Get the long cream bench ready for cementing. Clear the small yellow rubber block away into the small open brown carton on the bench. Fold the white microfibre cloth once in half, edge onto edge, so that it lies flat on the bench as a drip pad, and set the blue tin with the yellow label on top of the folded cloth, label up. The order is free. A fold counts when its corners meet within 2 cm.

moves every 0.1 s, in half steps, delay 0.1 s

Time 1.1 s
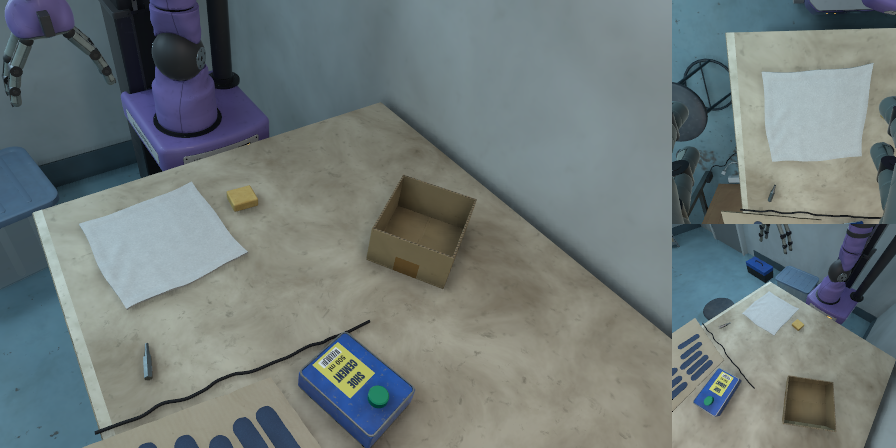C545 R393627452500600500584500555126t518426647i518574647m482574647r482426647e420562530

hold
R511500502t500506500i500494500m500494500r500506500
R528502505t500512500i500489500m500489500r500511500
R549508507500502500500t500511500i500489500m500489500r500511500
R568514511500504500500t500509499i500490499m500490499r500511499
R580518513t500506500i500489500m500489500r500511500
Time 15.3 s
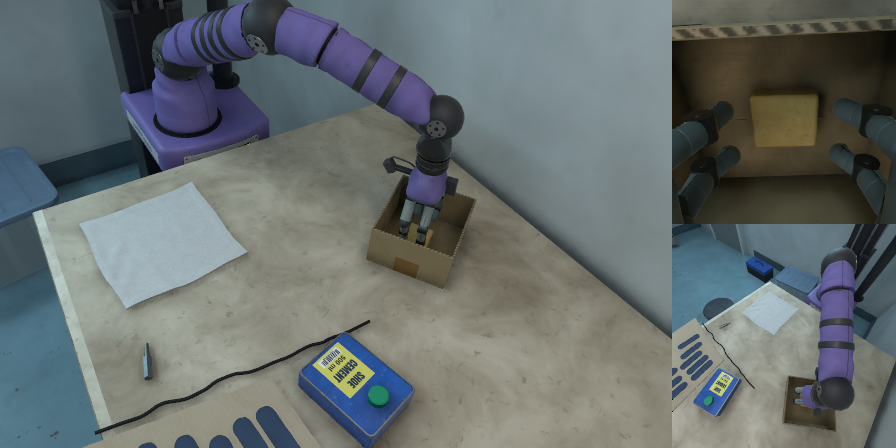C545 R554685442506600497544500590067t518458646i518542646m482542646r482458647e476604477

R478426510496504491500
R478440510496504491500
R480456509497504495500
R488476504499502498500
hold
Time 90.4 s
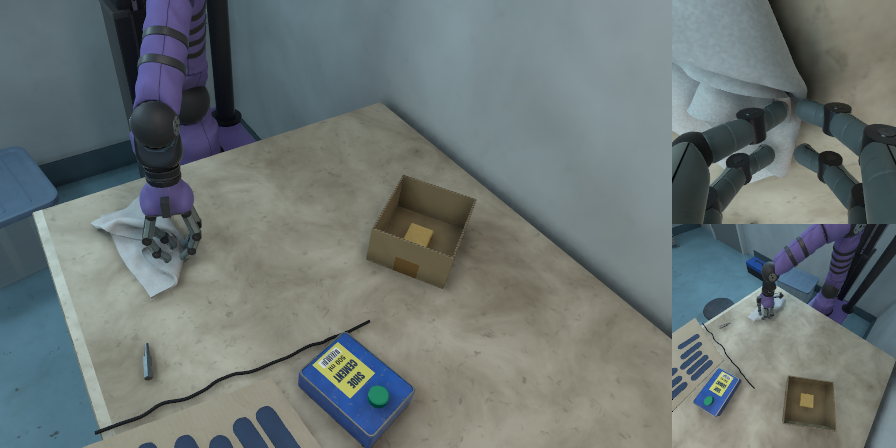C545 R437696424504598480598500519013t519487646i518516647m482515647r482485647e434596510

hold
hold
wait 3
R500494500
R498488501
R498484501
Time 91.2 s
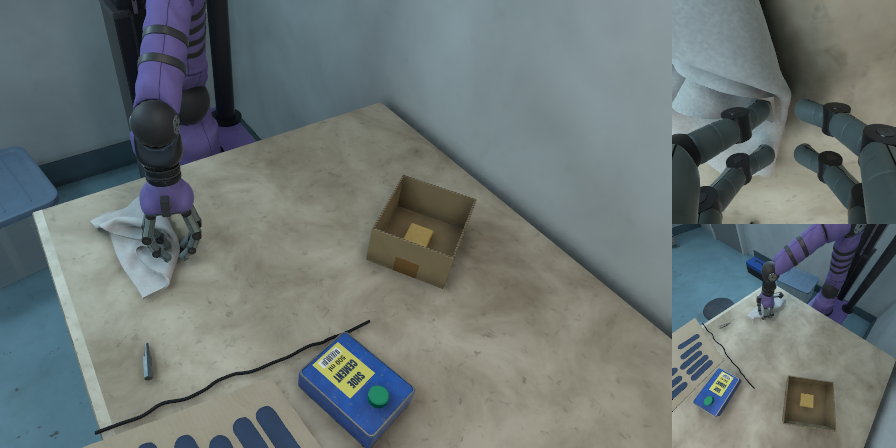C545 R437694424504598480598500519017t519483647i518516647m482515647r482485647e433596511

R501484502
R503490501
R500496500
hold
hold
R497500499t500503500i500497500m500498500r500503500
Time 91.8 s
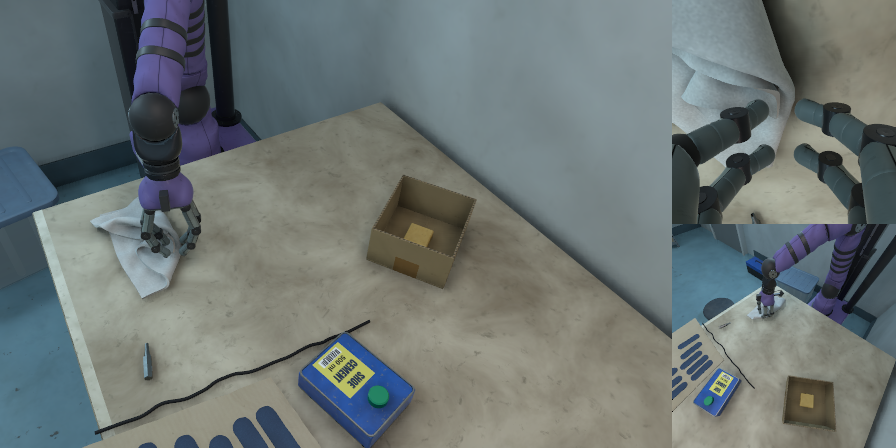C545 R437692424504598479598500519017t519483647i518516647m482515647r482485647e433595512

R494500499t500503499i500496499m500495499r500504499
R494500499t500511496i500485494m500484494r500515494
Rt500501500i500499500m500499500r500501500
R500500500t500507498i500491497m500491497r500509497
Rt500498502i500506503m500506502r500495502
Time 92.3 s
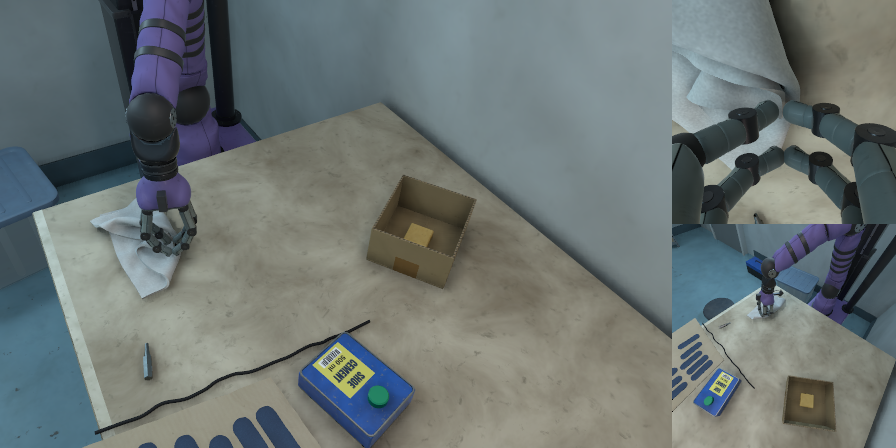C545 R436692424504598480598500519000t519490645i518506644m482506644r482493644e432595511

hold
Rt500497502
Rt500496501i500505501r500497501
hold
hold
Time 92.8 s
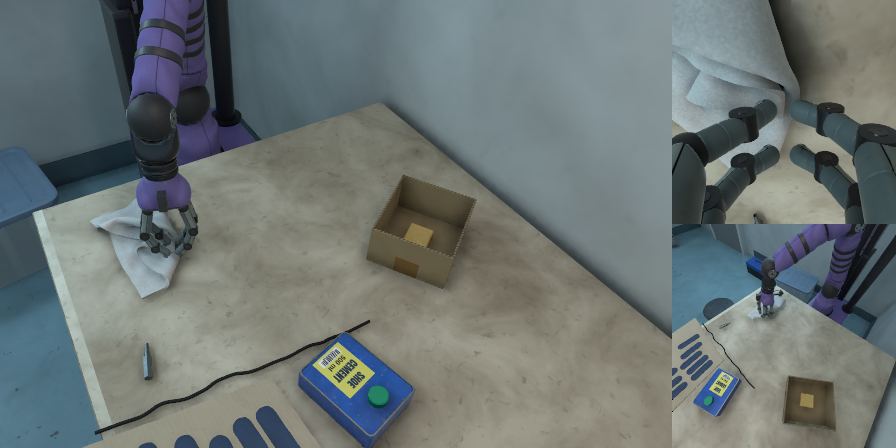C545 R436692424504598480598500519010t519487647i518513647m482512646r482488646e432595511

hold
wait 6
R501502502
R502506503
R501510502
R498512501
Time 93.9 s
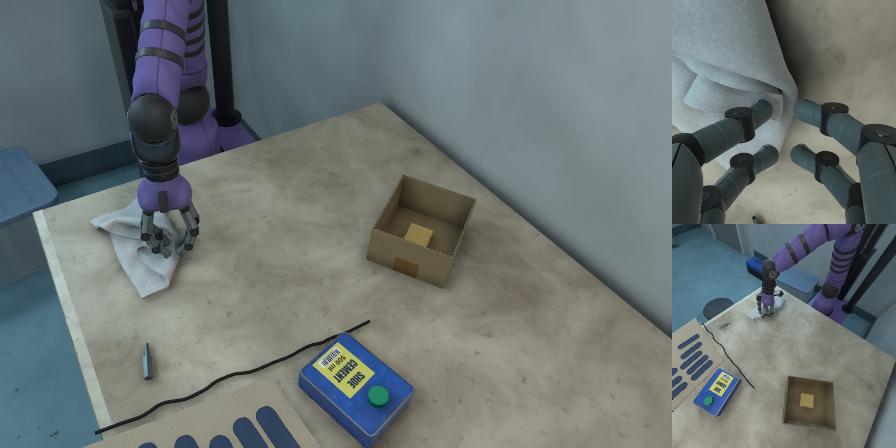C545 R436694424504598480598500519013t519485647i518514647m482512646r482488646e433596511

R497510499
R499506498
R502504499
hold
hold
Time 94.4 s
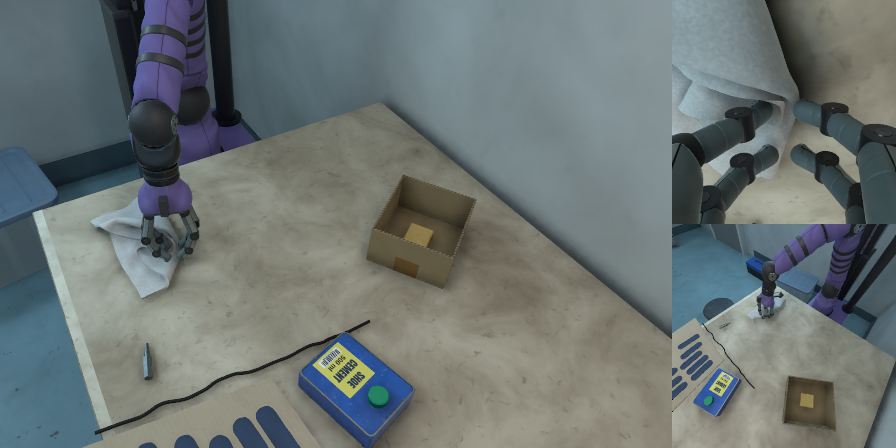C545 R436695424504598480598500519013t519485647i518514647m482512646r482488646e433596510

hold
Rt500506500i500495500m500496500r500504500
hold
Rt500506500i500495500m500496500r500504500
Rt500506499i500495499m500496500r500504500
Rt500506499i500494499m500496500r500504500
Rt500506499m500496500r500504500
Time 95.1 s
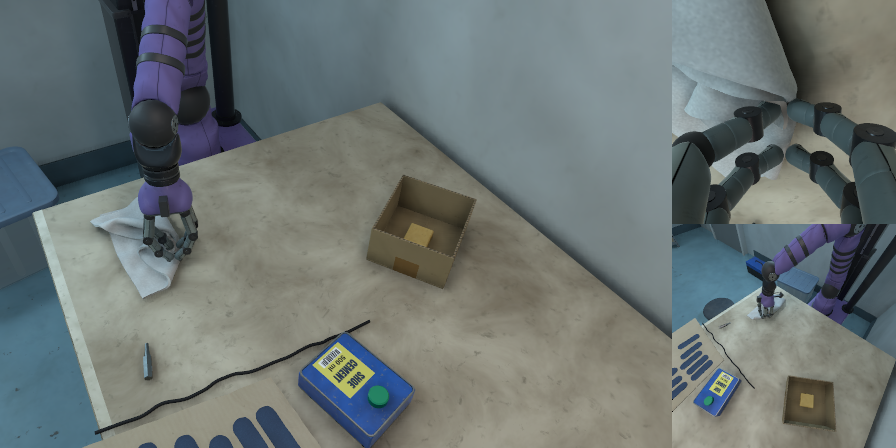C545 R436695424504598480598500519002t519492647i518510647m482508646r482492646e433596510

Rt500506500i500494500m500495500r500505500
Rt500501499i500498499m500494500r500506500
Rm500493499r500507499
Rt500513494i500483492m500485492r500515492
R500498500t500522489i500472485m500473483r500527483
R502496499t500527485i500465478m500466476r500534476
R501494497m500467478r500533478
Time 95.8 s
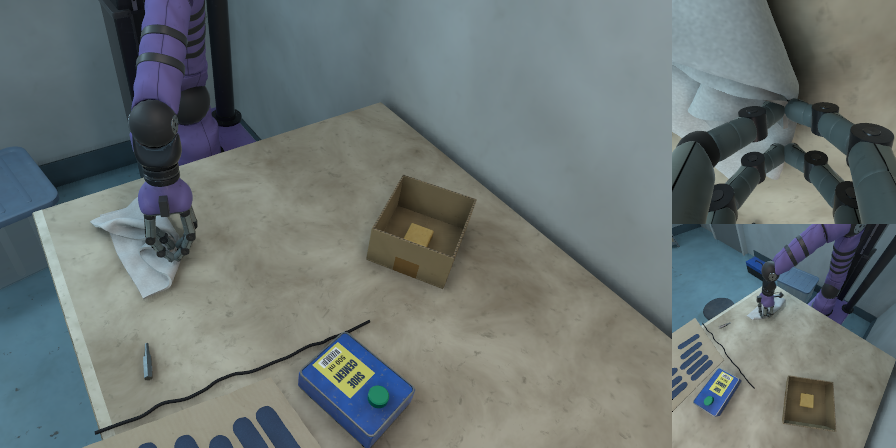C545 R436695424504598480598500519000t519494647i518509647m482505647r482495647e433596510

R501492497i500466479
R501488497t500521487i500469480
R503488498
R502488499
R502488499
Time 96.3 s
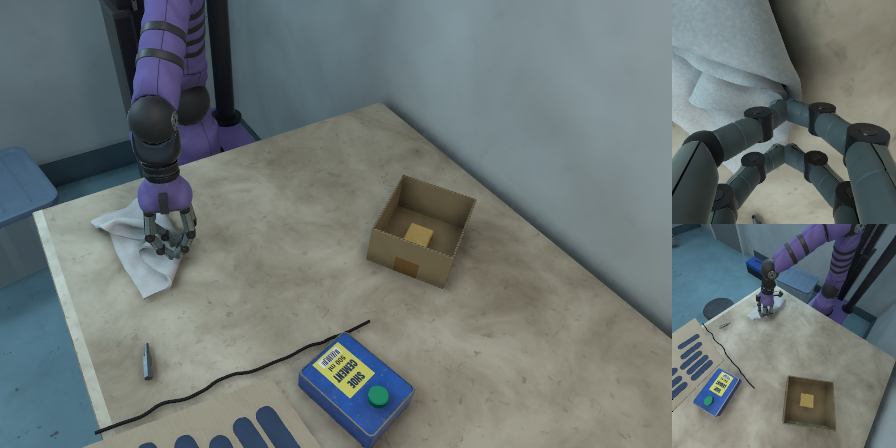C545 R437693423504598479598500519000t519498646i518506646m482505647r482495647e433596511

R502488499
R501488497
R501490497t500511494i500481490m500481489r500519489
R500492500
R500496500t500513493i500479489m500479488r500521488
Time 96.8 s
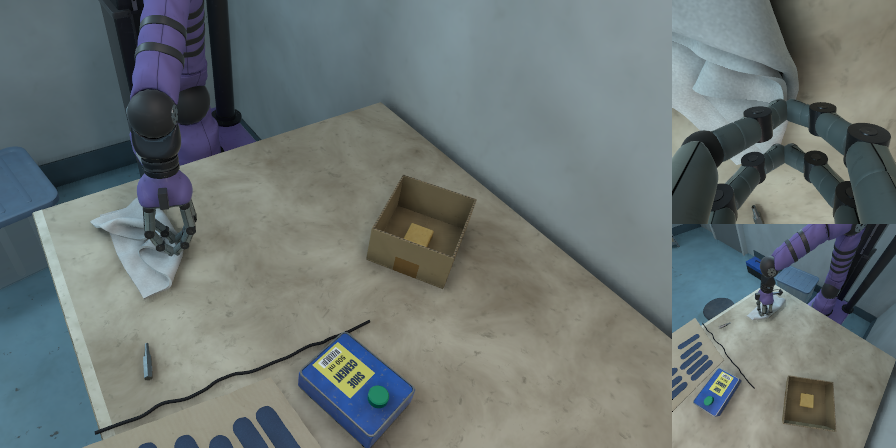C545 R437690423504598479598500519000t519497646i518507647m482505647r482495647e432595512

Rt500517491i500474486m500474485r500526485
Rt500517490i500473485m500473484r500527484
Rt500517491i500474486m500474485r500526485
R500498500t500516491i500475486m500475485r500525485
hold
hold
Rt500517490i500474485m500474484r500526484
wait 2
Rt500518490i500472484m500472483r500528483
R500498500500496500500t500515491i500476486m500476485r500524485
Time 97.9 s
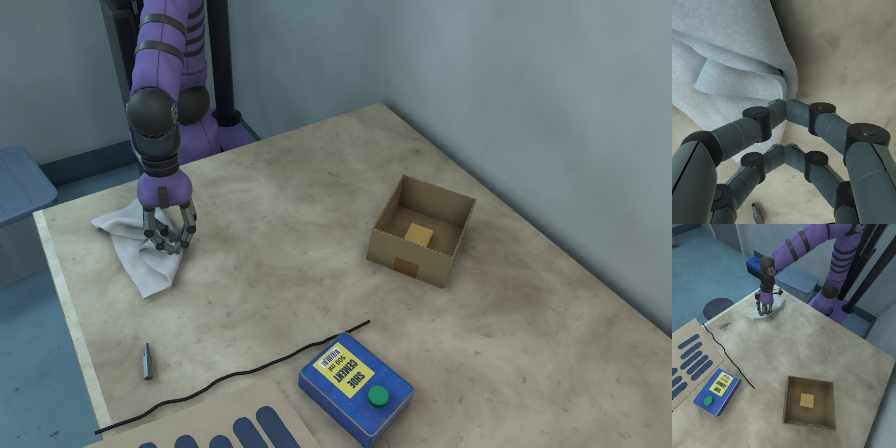C545 R437689423504598480598500519000t519497646i518507647m482505647r482495647e432595512

R501496502500492500500t500501497i500491494m500492494r500508494
R504492502500486500500t500486500i500510499m500511499r500489499
R507490503500480500500t500482500i500517500m500518500r500482500
R507488503500476500500t500484501
R505486504500474500500
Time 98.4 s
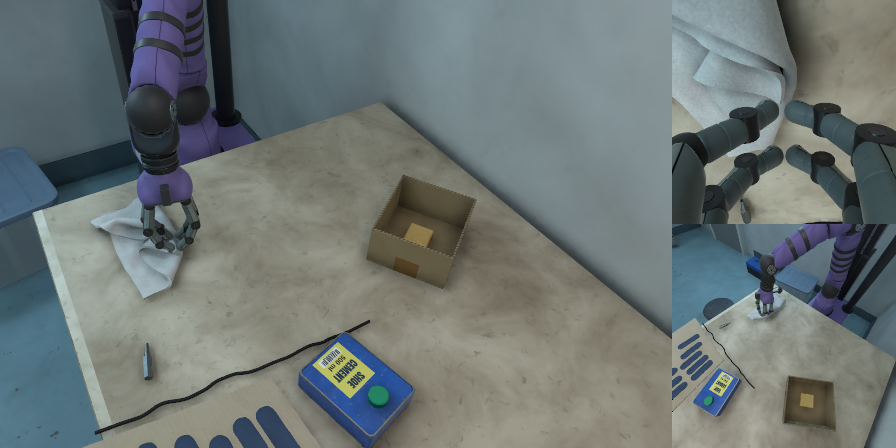C545 R438688423506598480596500530011t519486646i518512645m482512646r482488646e432595512

R504486502500476500500
R504484502500476500500
R502486503500478500500
R502490503500482500500
R501496502500490500500
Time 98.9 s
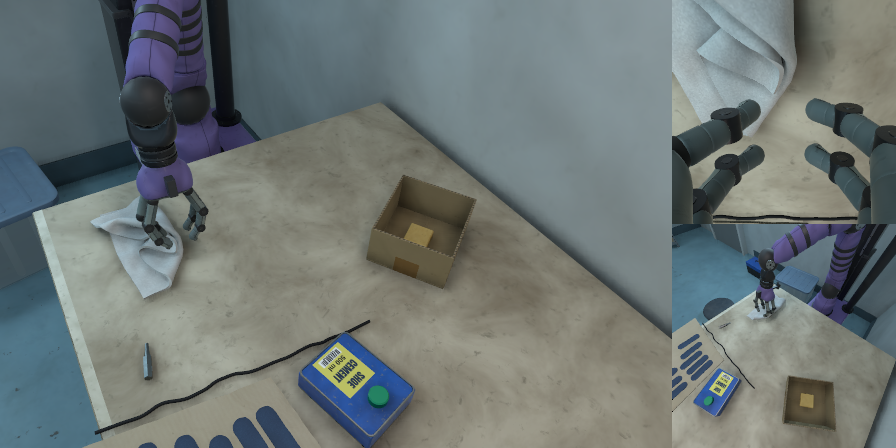C545 R439684424510598482585501552030t519477646i518523646m482523647r482477647e430595513

R500498500
hold
hold
R497502499500506500500t500502500i500498500m500497500r500503500
R496506498500512500500t500504500i500496500m500495500r500505500
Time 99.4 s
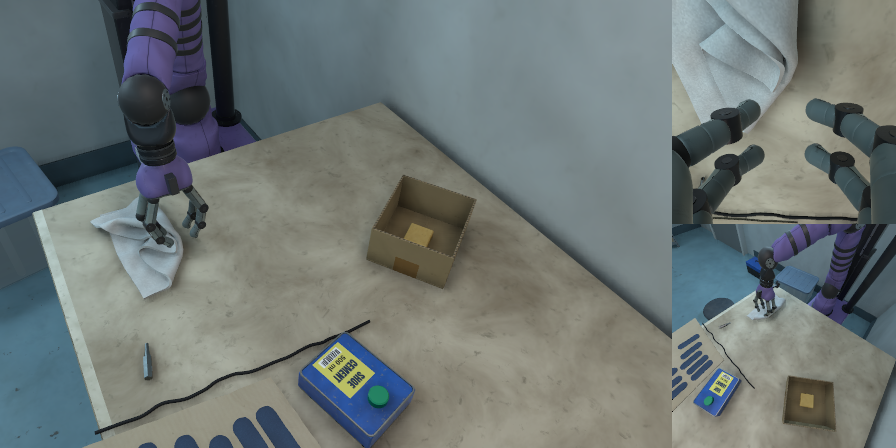C545 R439683424511598482585501553030t519477646i518523646m482523647r482477647e430595513

R494510499500518500500t500504500i500496500
R492512498500524500500t500504500i500496500m500495500r500505500
R492512498500526500500t500504500i500496500m500496500r500504500
R492514498500528500500t500503499i500496499m500495499r500505499
R492514498500528500500t500510497i500485495m500485495r500515495
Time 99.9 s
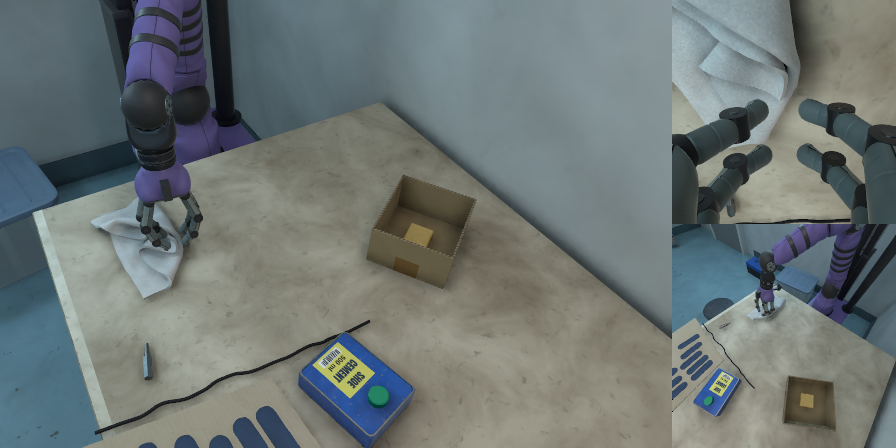C545 R437687423506598480594500533017t519483646i518517646m482516646r482484646e431595513

R492512498500526500500t500501499i500498499m500497499r500503499
R494508499500520500500t500506498i500491497m500491496r500509496
R496506501500514500500t500496502i500506503m500507503r500493503
R497504499500508500500
hold
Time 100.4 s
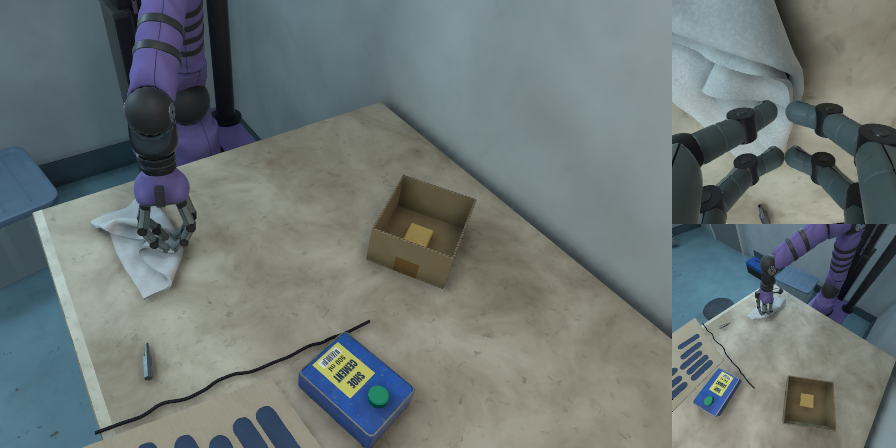C545 R435689423503598479599500516010t519486646i518513646m482512646r482488646e432595512

Rm500504501
hold
Rr500499500
R501504502
R500508500
R500508500
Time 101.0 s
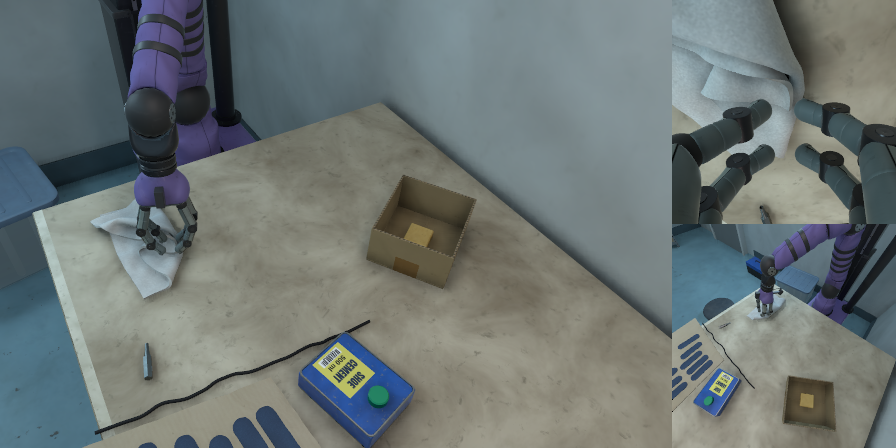C545 R436690423503598479599500516014t519485646i518515647m482516647r482485647e432595512

R500508500
R501510502
R502510499
R502508499
R500508500
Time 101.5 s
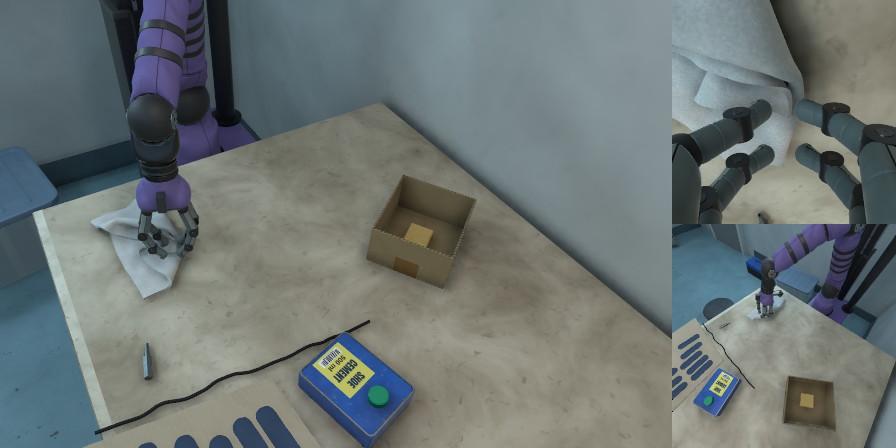C545 R436693423503598479599500516014t519485646i518515647m482516647r482485647e433596511

R501508502
R501508502
R503508501
R503508501
R501506502
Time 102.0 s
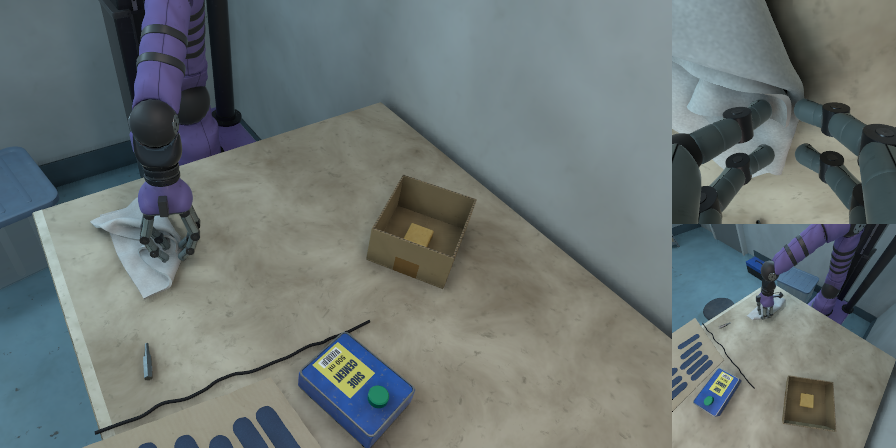C545 R436695423503598479599500516015t519484646i518515647m482516647r482485647e433596510

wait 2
Rt500503500i500497500m500497500r500503500
Rt500505500i500495500m500495500r500505500
R500502500m500495500r500505500
Rt500505500i500495500m500495500r500506500
Rt500505500i500495500m500495500r500506500
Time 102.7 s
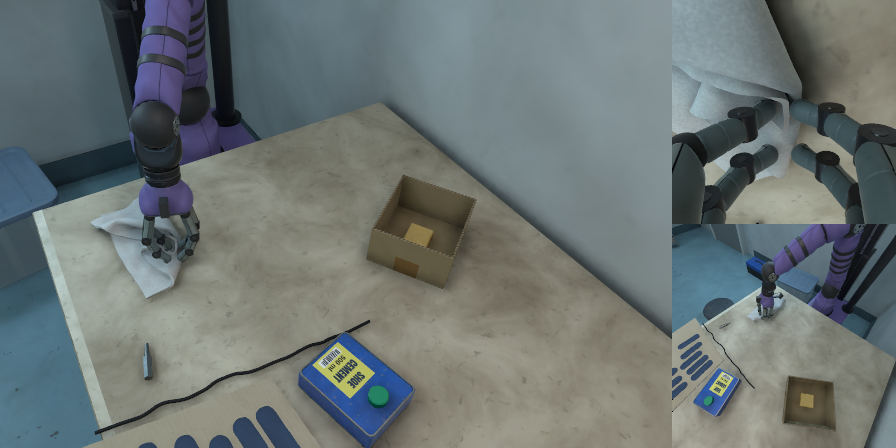C545 R436696423503598479599500516007t519488647i518511647m482511647r482489647e433596510

Rt500505500i500495500m500495500r500506500
Rt500506500i500494500m500494500r500506500
Rt500506499i500493499m500494499r500506499
Rt500502499i500492499m500493499r500506499
Rt500506498i500493498m500495498r500506498
Rt500510496i500488495m500490495r500511495
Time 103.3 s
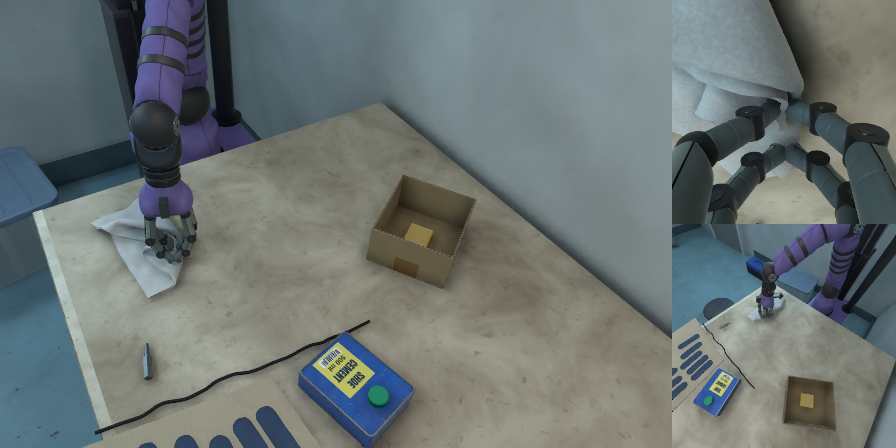C545 R436696423503598479599500516000t519491648i518508648m482506647r482495648e433596510

Rt500514494i500484492m500485492r500516492
Ri500483491m500484492
hold
Rm500485493
hold
R503500501
R503498501
R502494499
R502492499
R502490499
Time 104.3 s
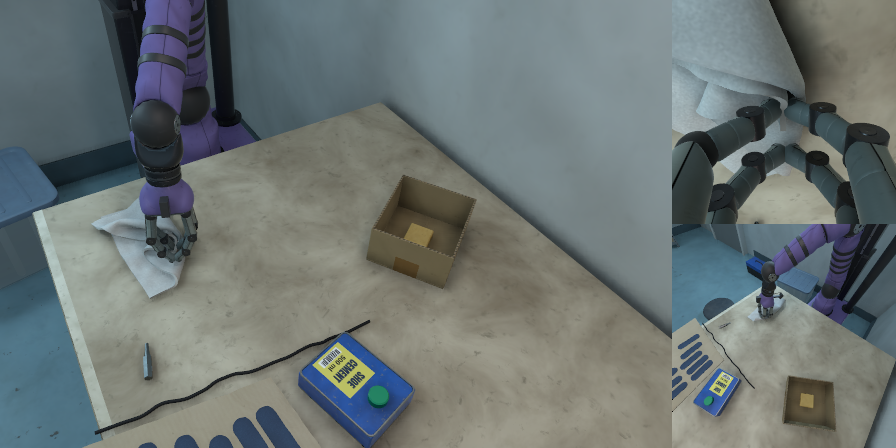C545 R437695423503598479599500516000t519492648i518508648m482506647r482495648e433596510

R500490500
R500490500
R500488500
R500488500
R500490500
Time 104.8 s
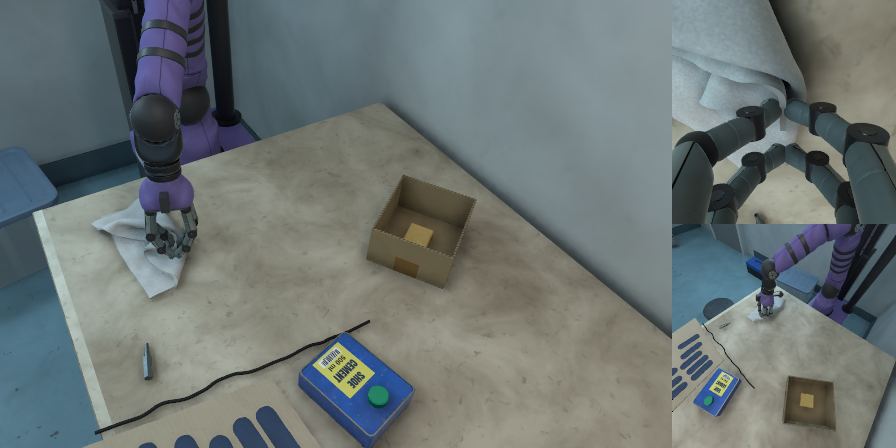C545 R437692423503598479599500516000t519492648i518508648m482506647r482495648e432596511

R502492499
R502492499
R502496499
R502498499
hold
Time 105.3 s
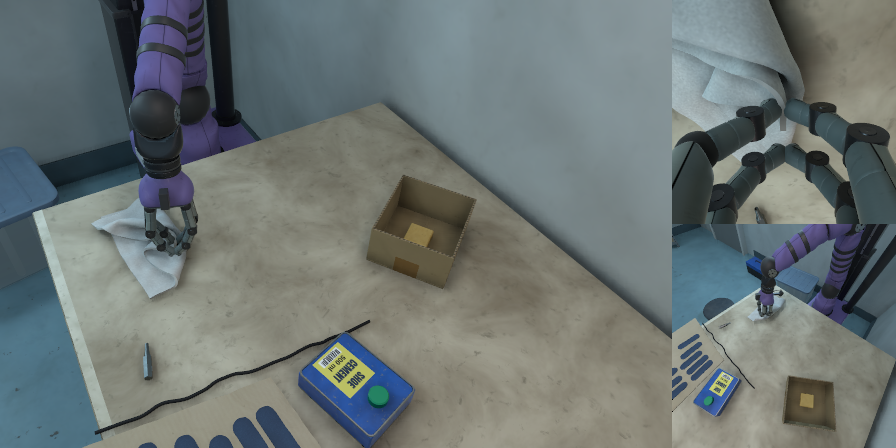C545 R437690423503598479599500516000t519492648i518508648m482506647r482495648e432595512

hold
hold
R502494499
R503486498500498500500
R503478498503494501500
R503474498503494501500
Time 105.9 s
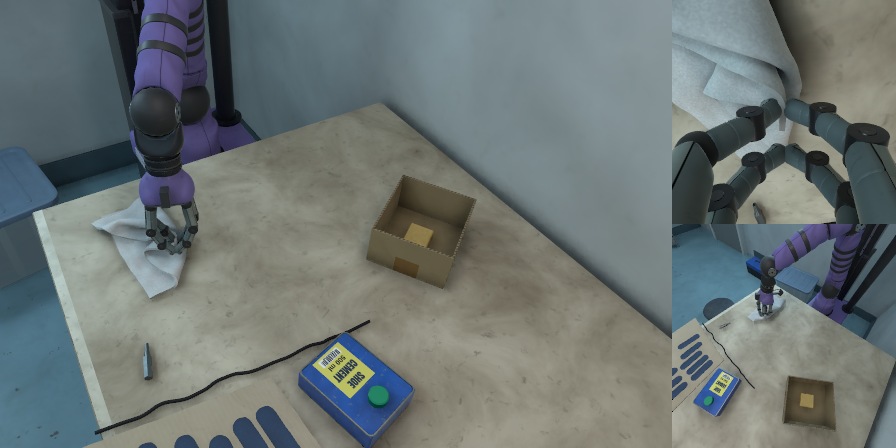C545 R438688423503598480598500518000t519492648i518508648m482506647r482495648e432595512

R504472499503494501500
R508470502503492501500
R509472503503492501500
R509472503501494502500
R508474504501494502500
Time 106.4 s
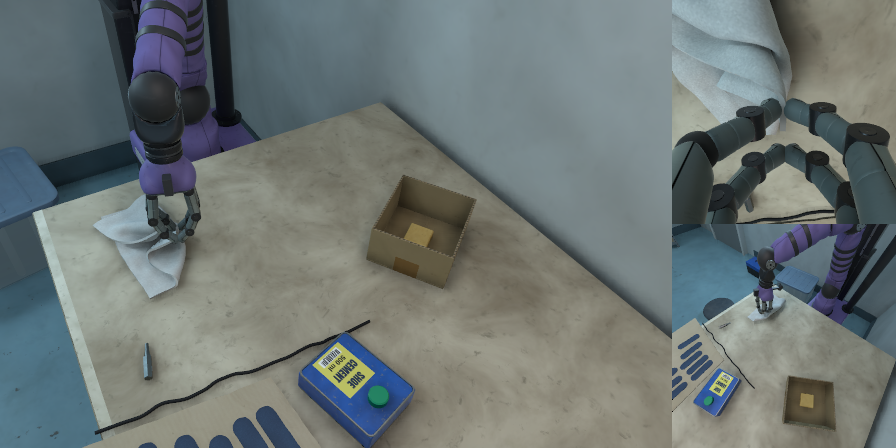C545 R440680423504598482597501525000t519492648i518508648m482506647r482495648e431595513

R509474506502492503500
R510474508501492504500
R510474508501494504500
R510474510502494506500
R511476512500494507500
